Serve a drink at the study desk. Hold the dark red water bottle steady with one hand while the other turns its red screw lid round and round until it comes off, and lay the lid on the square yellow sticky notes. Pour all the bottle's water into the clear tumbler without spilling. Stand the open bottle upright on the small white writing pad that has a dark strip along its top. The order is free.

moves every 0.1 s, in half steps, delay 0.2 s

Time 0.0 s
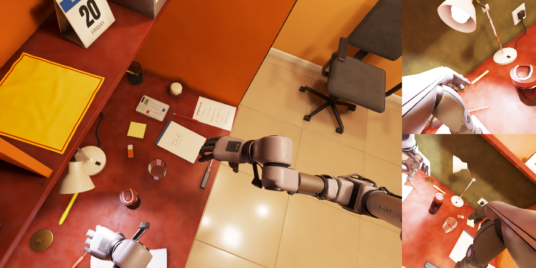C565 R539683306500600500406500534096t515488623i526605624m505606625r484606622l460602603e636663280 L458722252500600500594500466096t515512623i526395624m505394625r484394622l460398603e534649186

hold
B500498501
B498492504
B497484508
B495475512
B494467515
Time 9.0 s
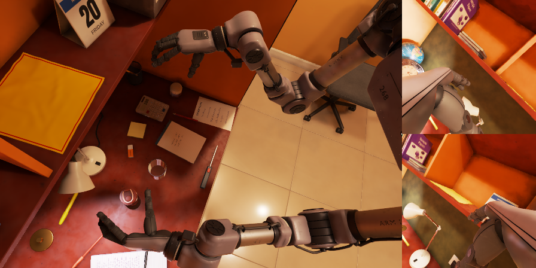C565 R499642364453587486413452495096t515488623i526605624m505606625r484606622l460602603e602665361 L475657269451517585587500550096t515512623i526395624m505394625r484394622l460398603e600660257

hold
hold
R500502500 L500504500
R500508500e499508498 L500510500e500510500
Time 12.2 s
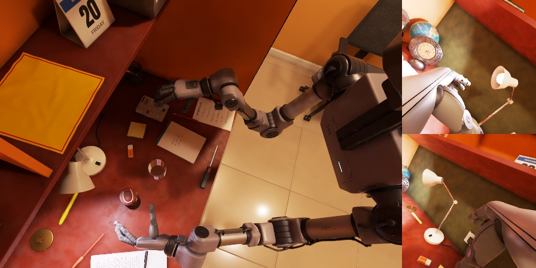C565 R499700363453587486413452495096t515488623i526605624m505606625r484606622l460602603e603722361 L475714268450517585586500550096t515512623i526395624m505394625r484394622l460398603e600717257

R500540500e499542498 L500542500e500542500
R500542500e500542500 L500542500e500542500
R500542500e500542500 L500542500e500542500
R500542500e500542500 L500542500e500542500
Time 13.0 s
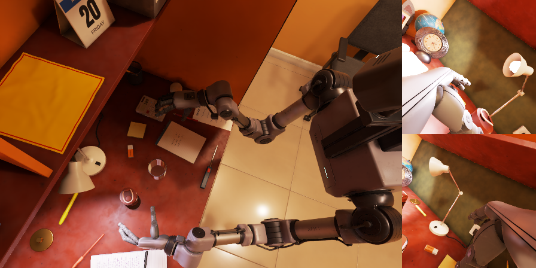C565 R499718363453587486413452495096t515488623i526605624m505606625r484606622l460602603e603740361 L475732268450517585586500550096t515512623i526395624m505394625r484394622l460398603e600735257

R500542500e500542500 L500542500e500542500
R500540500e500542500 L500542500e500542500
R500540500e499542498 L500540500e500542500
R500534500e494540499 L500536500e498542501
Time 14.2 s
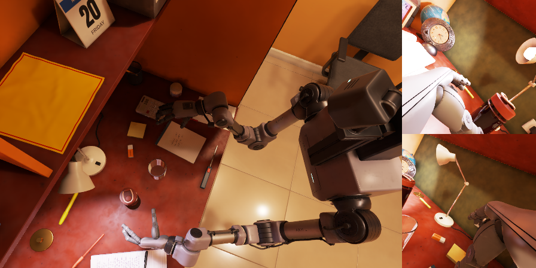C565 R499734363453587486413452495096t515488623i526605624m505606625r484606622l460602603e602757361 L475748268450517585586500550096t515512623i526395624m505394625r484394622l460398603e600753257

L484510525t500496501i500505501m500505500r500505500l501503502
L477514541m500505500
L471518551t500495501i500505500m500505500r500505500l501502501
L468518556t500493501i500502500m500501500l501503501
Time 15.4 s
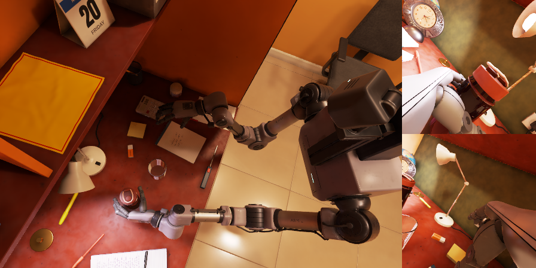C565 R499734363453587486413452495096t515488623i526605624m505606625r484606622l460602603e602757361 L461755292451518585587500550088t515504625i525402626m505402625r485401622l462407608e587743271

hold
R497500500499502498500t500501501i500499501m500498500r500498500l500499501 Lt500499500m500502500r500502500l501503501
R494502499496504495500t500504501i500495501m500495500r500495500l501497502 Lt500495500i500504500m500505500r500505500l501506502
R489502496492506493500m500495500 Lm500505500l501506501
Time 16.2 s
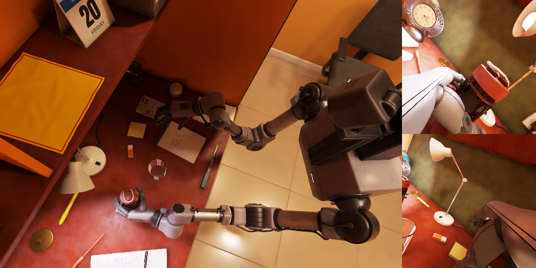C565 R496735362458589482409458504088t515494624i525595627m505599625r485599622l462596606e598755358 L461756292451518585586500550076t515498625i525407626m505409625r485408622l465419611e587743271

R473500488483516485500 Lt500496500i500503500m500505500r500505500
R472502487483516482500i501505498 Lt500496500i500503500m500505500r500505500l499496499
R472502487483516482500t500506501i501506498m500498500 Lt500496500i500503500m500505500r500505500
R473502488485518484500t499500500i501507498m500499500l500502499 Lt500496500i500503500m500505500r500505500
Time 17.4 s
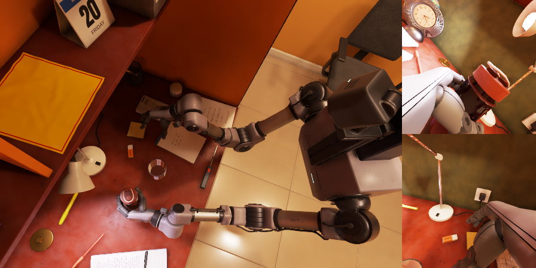C565 R481734354478590462413499549085t515497624i525596627m505597625r485598622l462594607e577740352 L461756292450518585586500550054t515492625i523420626m505428625r487425622l463412609e587743271

R483486488489522486500t500521501i500494501m500494500 Li499506500m500501500
R483486488489522486500t500490499i500502498m500503500 Li499506500m500499500
R483484488490524487500i501507497 Li499506500
R484484487490524487500i501508497 Li499506500
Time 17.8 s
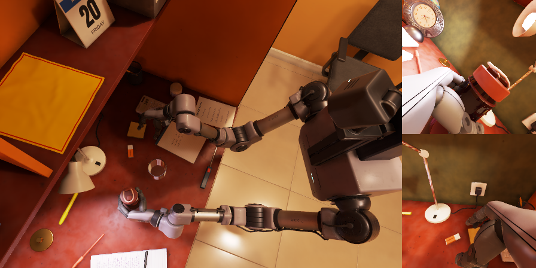C565 R477731351480588457423513562064t515512626i524589628m505593625r485598622l462594607e571734350 L461756292451518585586500550050t515493625i523427626m505429626r487424622l463412609e587743271

R486482488490524487500 Li499507500
R487482490493524488500 Lt500492500i500505499m500503499r500501500
R490480490494526489500 Lt501475497i499511496m500507498r500503499l500501500
R493480491494526489500 Lt503460491i499518493m500511496r500505499
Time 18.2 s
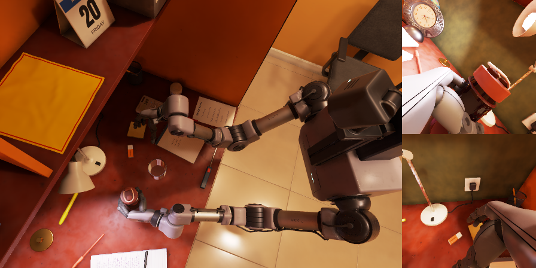C565 R474727348480587454437524574086t515497624i525597626m505597625r485598622l462594607e566727347 L461756292451518585586500550047t515492624i522432626m505429626r487424622l463412609e587743271

R493478491494526489500 L500498500t503460490i498521493m500512496r500506499l500502500
R491476492495526491500 L500488503t502464491i498521493
R492474493495528491500 L499476508i498522493r500506499l500502500
R495472494497528492500 L499458521497504502500
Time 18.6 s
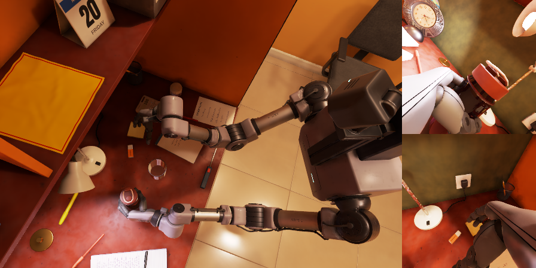C565 R472723347478586455454532583086t515496624i525597626m505597625r485598622l462594607e562719345 L461755292451518585586500550038t514484623i522432625m505430625r487425622l464414610e587743272

R497472492498528491500 L497448538492510503500t504466492l500502500
R495472491498528491500 L495456555485516507500
R495472491498528491500 L492470570480522511500
R496472495499526493500 L492482573477526510500
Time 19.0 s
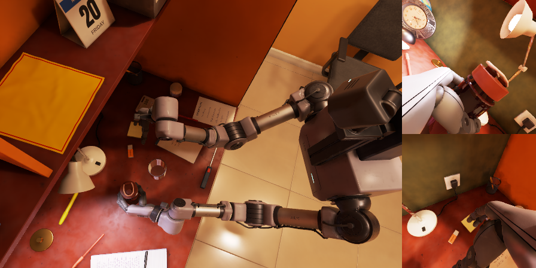C565 R471717345474587458475536590086t515496624i525597626m505597625r485598622l462594607e559711343 L461747300456522587590505544039t514485623i522432625m505430625r487425622l464417610e586741276

R496474495499526493500 L495484573477526510500t505465491m500513495l500501500
R498478494498522494500 L495486573477526510500
R498480494499518496500 L493486575477526510500
R498486497500512497500 L492486573477526510500
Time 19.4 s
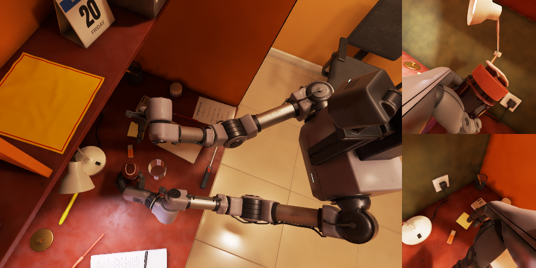C565 R470712344471588462494538592086t515496624i525597626m505597625r485598622l462594607e556702342 L460744316470533590595518525038t515485623i522432625m505431625r487425622l465418610e579733279

R499492498500508497500 L493486572477526510500
R499496498 L495484568479524509500
L498484558482520507500
L497488541487514506500
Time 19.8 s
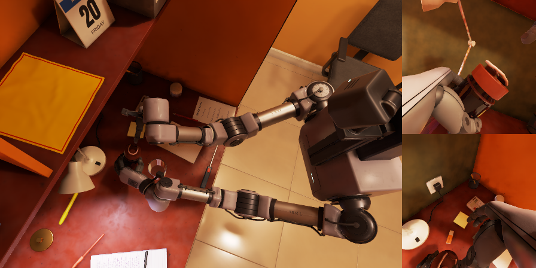C565 R470710344470589465501538593086t515496624i525597626m505597625r485598622l462594607e555698342 L460742331484545588596528504038t515484623i522432625m505431625r487425622l465418610e571722282

L496494527491510505500
L497498512
hold
hold
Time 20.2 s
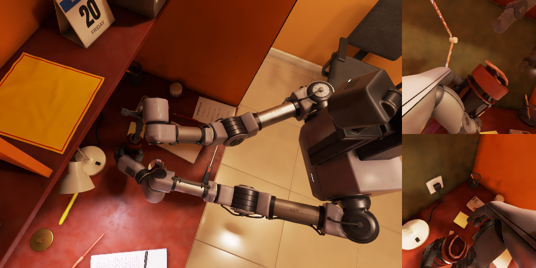C565 R470710344470589464501538593086t515496624i525597626m505597625r485598622l462594607e555698342 L459740338489550586595531494038t516485623i522432625m505431625r487425622l465418610e567713283

R499506498499504498500t500502500i500499500m500498500r500498500l500499500
R495512497498508497500t500504500i500498500m500499500r500497500
R489522493495514494500t500516501i499492501m500496500
R485532491494518492500t500501500i500499500m500499500l499503499 L500498500497500500500
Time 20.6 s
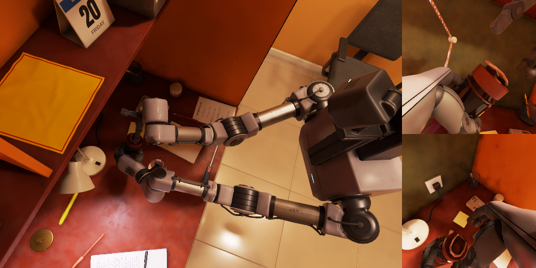C565 R470711343470589464504538592083t515499625i525596626m505596625r485596622l463591608e555697342 L460741338489550586595531494038t516485623i522432625m505431625r487425622l465418610e567713283

R483542485495518491500t500496499
R483546482497514492500
R488538484496510495500t500497500
R493526488t500499500
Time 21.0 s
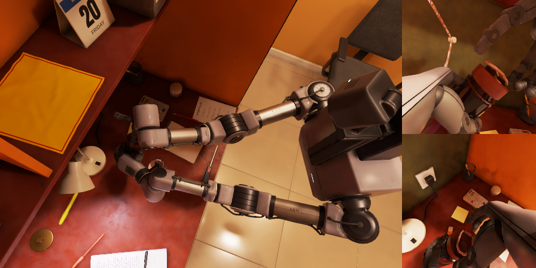C565 R466719340471589465517541590080t515500624i525595626m505595625r485595622l462594607e553691342 L460740338489551585595530494038t516485623i522432625m505431625r487425622l465418610e567713283

R496512495 Lt503466491i498521493r500507498l500501500
R499504498500502500500
hold
L497498500
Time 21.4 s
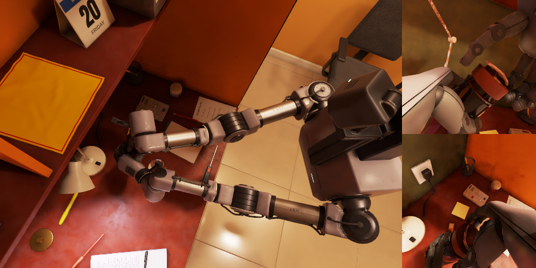C565 R466723339471589465520542589081t515499624i525595626m505595625r485595622l462594607e553690342 L460741338489551585595530494038t516485623i522433625m505431625r487426621l465419610e567713283

hold
hold
hold
hold
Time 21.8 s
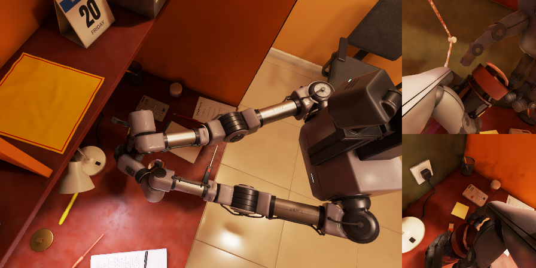C565 R465723339471589465521542589081t515499624i525595626m505595625r485595622l462594607e553689342 L459740338489551585595530494038t516485623i522433625m505431625r487426621l465419610e567713283

R498498501500498500500t500504500i500497500m500496500r500497500l501497501
Rt500506500i500496500m500495500r500495500l501496502
R497496502498498501500t500506500i500496500m500495500r500495500
Rt500506500i500496500m500495500r500495500l501497501
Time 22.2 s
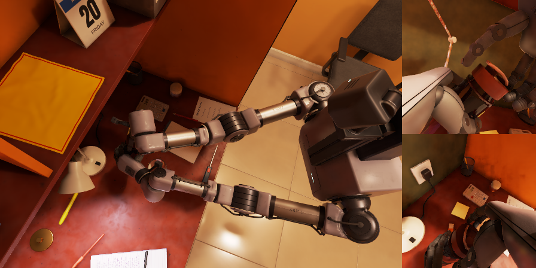C565 R465723339471589465520542589075t515502624i525592626m505592625r485592622l463591608e553689342 L459740338489551585595530494038t516485623i522433625m505431625r487426621l465419610e567713283

R498498501500498500500t500505500i500496500m500495500r500495500l501496501
R498498501500498500500t500505500i500496500m500495500r500495500l501496500
Rt500505500i500496500m500495500r500495500l500498499
Rt500505500i500495500m500495500r500495500
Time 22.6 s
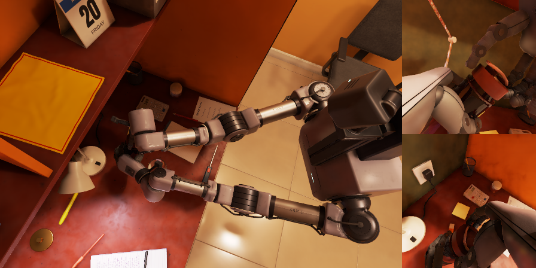C565 R465722339472589464518542589061t515510624i524587626m505585625r486585622l465582611e553689342 L459740338489551585595530494038t516485623i522433625m505431625r487426621l465419610e567713283

R499500498500498500500t500504500i500495500m500499500r500495500
Rt500499500i500495500r500495500l500498499
Rt499500500i500500499l501495500
R497498500501496502500t501515498i500493499m500495499
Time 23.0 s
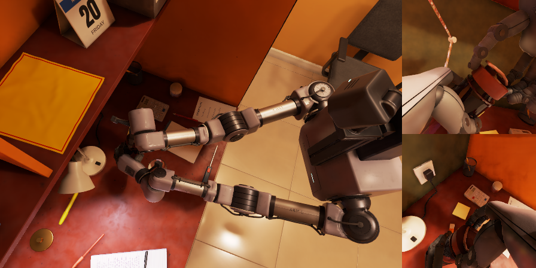C565 R465722339472589463518542589057t515511624i524583626m505584625r486580622l464583609e553689342 L459740338489551585595530494038t516485623i522433625m505431625r487426621l465419610e567713283

R500498500505484506500t502532494i499485499m500491499
R500500500510470513500t503541488i498478497m500487498 Lt502466492l500501500
R502502499516452520500t502539489
R502502499520434528500t500539488i498474495m500484497r500498500l501498500
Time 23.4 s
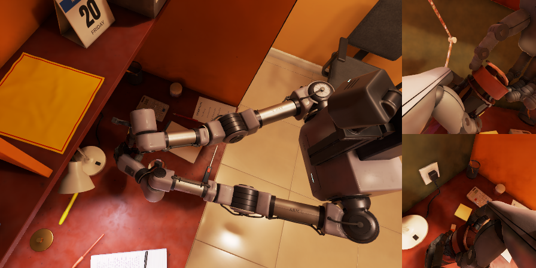C565 R465722339472589463506540592053t518516624i524583625m505584625r486578622l465579609e554695342 L459740338489551585595530494038t516485623i522433625m505431625r487426621l465419610e567713283

R503502500525420534500t498539488
R504502505530412538500t497539488 Lt501470493m500507497r500505499l500501500
R502504506532408541500 Lr500505500
R501502507532406541500t493541487i498477496m500488497
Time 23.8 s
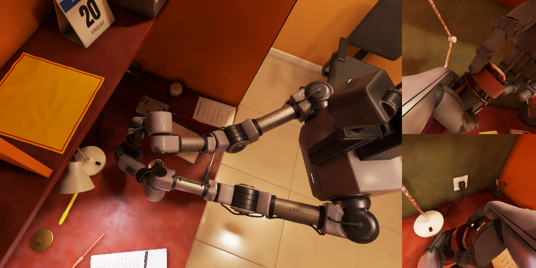C565 R466722338473588462451521585052t522514625i524582625m505581626r487576622l466577609e562715339 L459741338488551585595531495024t515476623i522436623m505440622r487431620l465419610e567713284

R501502507532408541500 Lt503475493m500502499r500504500l500503500
R499504508531408542500
R500504510530410540500m500485496r500494499 Lm500501500r500504499
R500502510531410539500 Li499515496l500504500
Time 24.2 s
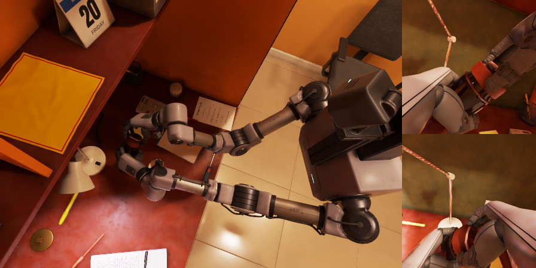C565 R466722339473589463408487536053t513515624i524582625m505584626r487577622l466577609e569729345 L460741339489551585595530494025t514477622i522435623m505440622r488434620l465420609e567713284

R499502508531408539500
R497504510528410539500 Li499518495
R497504510529408536500 Ll500503500
R499504511529410536500 Li499516496l500503500
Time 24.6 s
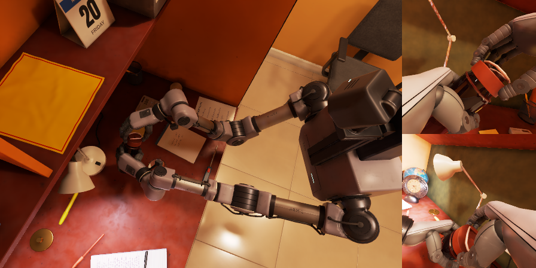C565 R466722339471589464415459468053t513515624i524582625m505584626r487576622l466577609e568733361 L460741339489552585595529494025t516477622i522435623m505441622r488436620l465422609e567713284

R496504511529410536500t503540488
R496504511530410535500 Lr500503500l500503500
R495504509532412533500
R495502509531414532500
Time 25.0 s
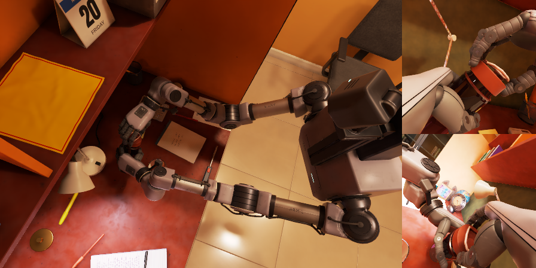C565 R466722340470588462474455415053t515516625i524582625m505584625r487575621l466577609e560723374 L460741339490551585596529494025t517477622i522434624m505441622r488436621l466424609e567712284

R495502509526430526500 Lt500475493m500499500r500504499l500503500
R495502509522448521500i498475496m500483497
R498502507517462515500
R499502506513480507500
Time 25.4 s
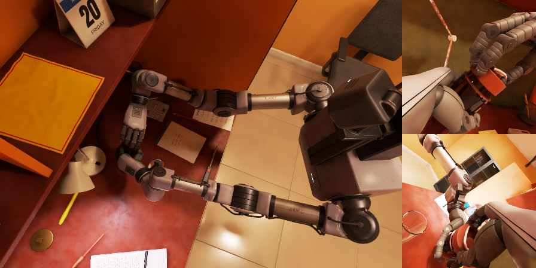C565 R465722340471587461521466408052t515516625i524583625m505585625r487576621l466577609e550699374 L459741339490551586596529494025t517477622i522434624m505440622r488436621l466424609e567712283

R498502507
Lt500475494i499518495m500501500r500505498l500503500
hold
Rt501526494i499483498m500489498r500497500 Li499517496l499503500
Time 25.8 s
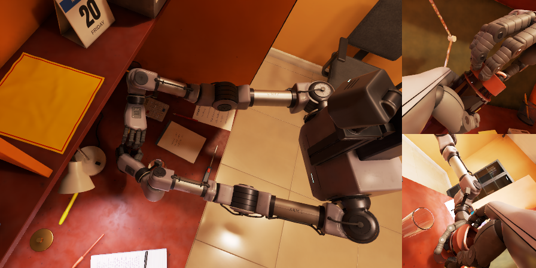C565 R466722340472588461531470410052t515516625i524583625m505585625r487576621l466577609e548690373 L460741339490551586595529494025t516477622i522434624m505440622r488436621l466423609e567712283

R494502505t500506499i500496500m500497500r500499500
R495502504504504499500t500499500i500501500m500500501r500501500 Lt500474493i499518495l499503500
Rm500500501l500501500 Lr500504499l499503501
R497502502t499499500r500501500l500502500 Li499519495l499503501
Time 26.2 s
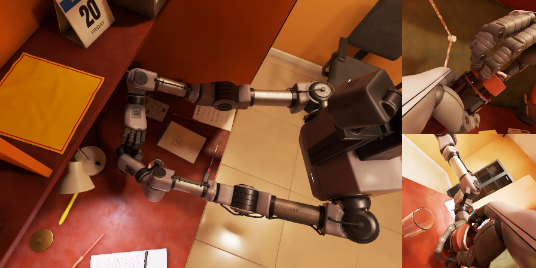C565 R466722340472588462531470410057t515515625i524586625m505587626r486577621l466577609e548689373 L460741338490551585595529494025t515477622i522434624m505440622r488436620l466423609e567712283

R497500500i500499500m500500499 Ll499504500
R496500498500508497500t500497499i500501500m500502499r500503500l499504500 Li499517496l499502500
R497502500494524489500t500493499i500505500m500506499r499509500l498507500 Lt502474494l499502500
R498502501488542482500t500488500i501509500m500510500r499511500l498508500 Li499519495l499503500
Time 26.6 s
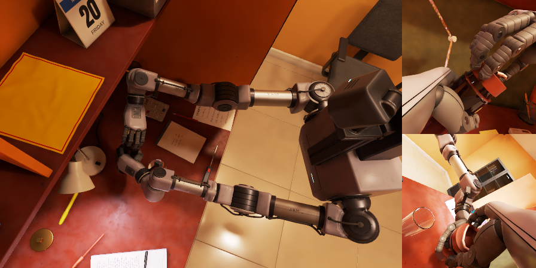C565 R465722340471588463529471409060t514514624i524588625m505589625r486579621l465579609e548691373 L459740338490551585595530494025t515477622i522434624m505440622r488436621l466423609e567712283

R503502500482562474500t500488500i501512500m500510500r499512500l498507499 Li499520494l499503500
R502502499474580467500t501490500i501510500m500508500r499510500l499506499 Li499519494l499503500
R502502499470592462500i500503500m500503500 Lt503473493i499517495l499504500
R502500499468596459500i500497500l499504499 Ll499504500
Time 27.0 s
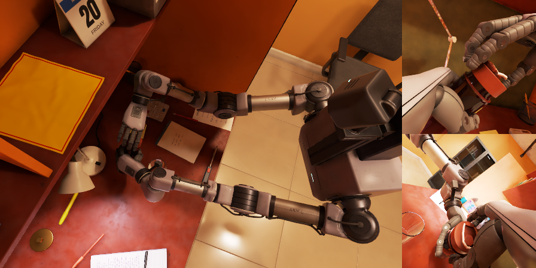C565 R465722340472589464483459410086t515500624i526602625m505600625r485594622l463590609e555715375 L460740338489551585595530494026t514478623i522435624m505440622r488436621l466422609e567713283

R500498497468600459500i500496500m500498500l499503499 Ll499504501
R499500498468600459500i500497500m500497500 Li499517495l499503501
R499500498468600459500i500498500 Ll499503500
R499500498469600461500i500498500m500497500 Li499516496l498502500
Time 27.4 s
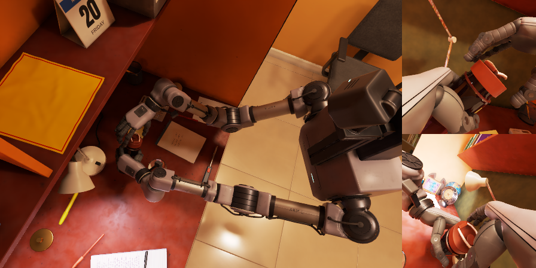C565 R465722340473589464421458456086t515497624i525598625m505600625r485596622l462594607e566731365 L460740338489551585595530494025t515478623i522435623m505440622r488436621l466422609e567713283

R499498498469600461500 Li499516496l498502500
R498500497469602458500m500498500 Li499516496l498503500
R498500497470600460500 Lt503474493i499517495l498503500
R498498497470598460500 Ll498503500
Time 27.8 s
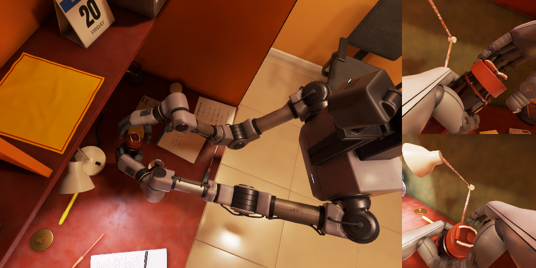C565 R466722340472588462406483530084t515497624i525596625m505597625r485596622l462594607e569730347 L460741338489551585595530494026t515478623i522435624m505440622r488436621l466422609e567713283

R499500498472598458500 Ll498504500
R499498498472598458500 Ll498504500
R499498498472600458500 Lt504474494l498503500
R498498501473596460500 Lr500504498l498503500
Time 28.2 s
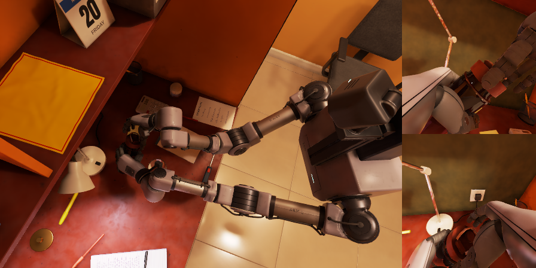C565 R465722340472588463458524588084t515497624i525596625m505596625r485596622l462594607e563716340 L460740338489551585595530494025t515478622i522435623m505440622r488436621l466423609e567713283

R500498503475580466500 Ll498503500
R501496502483558475500 Lr500504499l498503501
R501498502492532486500 Lr500503499l498503501
Lr500503499l498503500
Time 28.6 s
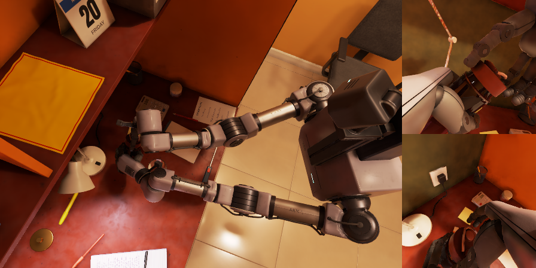C565 R465722340472589463510541591084t515497624i525596625m505596625r485596622l462594607e554695342 L459740338489551585595530494025t516478622i522435623m505440622r488436620l466423609e567713283

Lr500504499l497502500
Lr500504499l497502500
Lr500504499l497502500
R499500498 Lr500504499l497503500
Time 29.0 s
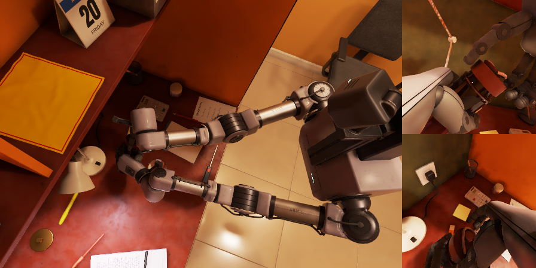C565 R465722340472589464515541590084t515497624i525596625m505596625r485596622l462594607e553692342 L460741338489551585595530494025t516478622i522435623m505440622r488436620l466423609e567713283

R499500498 Li499516496r500504498l497503500
R499498498 Lt502473494i499516496r500504498l497503500
Lr500504499l497503500
Li499517495r499503499l497503500
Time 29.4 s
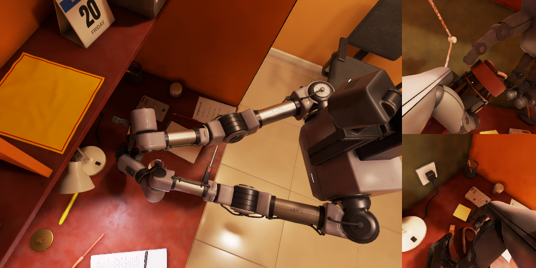C565 R465722340472589464515541590084t515497624i525596625m505596625r485596622l462594607e553692342 L460740338489551585595530494026t516478623i522435624m505440622r488437620l466424609e567713283

Lt503473493i499517495r499503499l497503500
Rt500502500i500499500m500499500r500499500l500499500 Lr499504499l497503500
R499500498496498501500t500506500i500496500m500495500r500496500l501497501 Li499516496r499504499l497503500
R498498494492496499500t500507500i500495500m500495500r500495500 Li499516496r499504499l497503500
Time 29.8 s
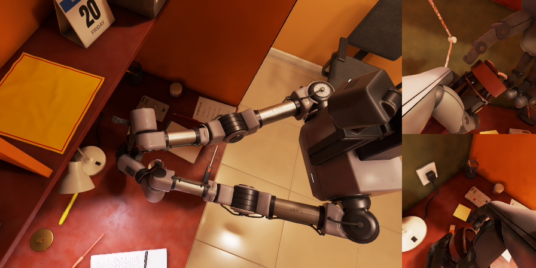C565 R465722340472589464515541590083t515498624i525595625m505596625r485596622l462594607e553692342 L460740338489551585595530494025t516478622i522435623m505440622r488436620l466423608e567713283

R498498494490496500500t500506500i500495500m500495500r500495500l501497501 Li499516496r499504498l497503500
R498496494490496500500t500506500i499495500m500495500r500495500l501494502 Li499517496r499504498l497503501
R499498496492496499500t500506500i499495500m500495500r500495500l502492501 Li499517496r499504499l497503501
R499496496494496499500t500506500i500495500m500495500r500495500l501493501 Lr499503499l497503500
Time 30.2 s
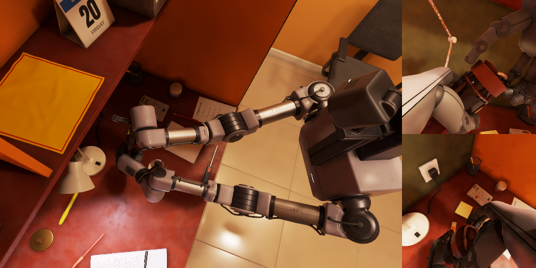C565 R465722339473586457512547587068t515506624i524589625m505589625r485590622l463589609e553693343 L459740338489551585595530494026t516478622i522435624m505440622r488436620l466423609e567713283

R499498496496498501500t499505500i500495500m500495500r500495500l501496500 Lt503474494i499517495r499503499l497502500
R500500497498498501500t499505500i500495500m500495500r500495500l501496500 Li499517495r499504499l497503500
Rt500504500i500499500m500501500r500495500l501496500 Lr499504499l497503500
R499500498t500502500i500499500m500499500r500495500l500498500 Li499516496r499504499l497503500
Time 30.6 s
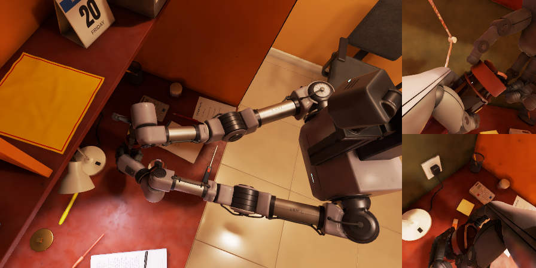C565 R465721338473585454510550586057t515512624i524584625m505584625r486583622l465581610e553693344 L459740338489551585595530494026t515478623i522435624m505440622r488436620l466423609e567713283

Rt501518498i499490500m500495500 Li499516496r499504499l496503500
R497500500501498502500t502533493i499481498m500489499 Li499516496r499504499l496503500
R500500500502488506500t503539489i498477497m500487498 Li499516496r499504499l496503500
R500500500507476512500i498477496 Li499516496r499504499l496503500
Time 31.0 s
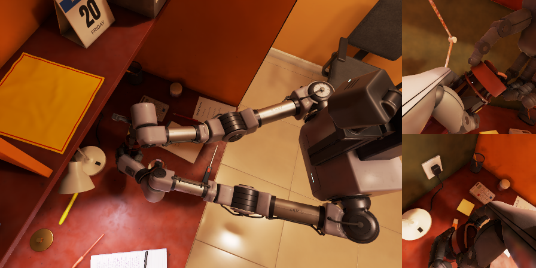C565 R465721338473585455509549587054t515515624i524583626m505585625r486579622l465579610e553693344 L459740338489551585595530494026t516478623i522435624m505440622r488436620l466423608e567713283

R502502499512460521500t504539488i498475496m500484497r500498500l500498500 Li499517495r499504498l496503500
R502502499516444530500 Lr499504498l496503500
R503502500520430538500 Lr499504499l496503500
R503502500524422543500 Li499516496r499503499l496503501
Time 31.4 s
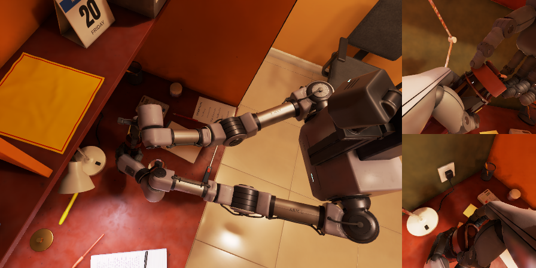C565 R465721338474585454479541588053t514516624i524583626m505585625r487577622l466578610e557705342 L459741338489551585595530494026t515478623i522435624m505440622r488437620l466423608e567713283

R504502502526418546500 Li499516496r499503499l496504501
R504502502527416547500 Li499515496r499503499l496503500
R502502503525416547500 Li499517496r499503499l496502500
R501502504525416547500 Lr499503499l496502500
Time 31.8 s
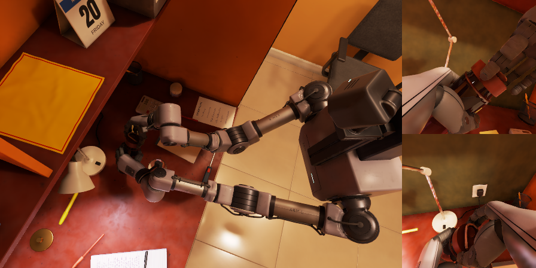C565 R466721338474585454424511564053t514516624i524583626m505585625r487577622l466577610e566723342 L460741338489551585595530494026t516478623i522435624m505440622r488436620l466423609e567713283

R501502504526416546500 Li499516496r499503499l496503500
R501502504526416546500t506539487i498475495 Lr499503499l496503500
R498502504525416547500 Li499518495r499503499l496503500
R498502504523416545500 Lr499503499l496503500
